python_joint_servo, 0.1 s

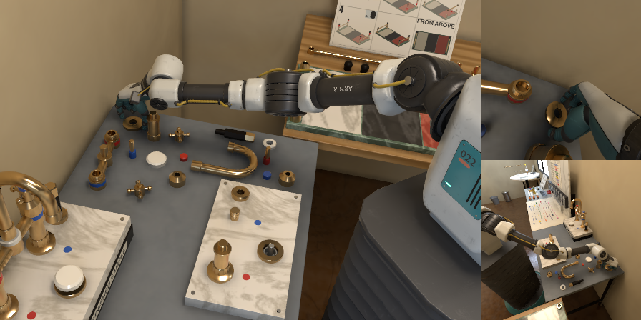R joints 24 53 41 31 -45 29, 379 -781 16, 1 -1 -100, 52 -85 2, 41, tips 15 8 125, 15 86 126, 6 44 75, -10 40 67, -22 39 59. Torso joints 349. Base. Camera 701 304 938, -39 -62 -69, -88 46 8
arm.servo_j([0.422, 0.925, 0.718, 0.534, -0.790, 0.513])
arm.gripper.move(0.041)
arm.move_thumb(0.015, 0.008, 0.125)
arm.move_index(0.015, 0.086, 0.126)
arm.move_middle(0.006, 0.044, 0.075)
arm.move_ring(-0.010, 0.040, 0.067)
arm.move_little(-0.022, 0.039, 0.059)
torso.move(0.349)
base.move(0.000, 0.000, 0.000)

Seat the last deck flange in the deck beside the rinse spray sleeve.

arm.servo_j([0.427, 0.922, 0.710, 0.533, -0.786, 0.509])
arm.gripper.move(0.042)
arm.move_little(-0.022, 0.039, 0.060)
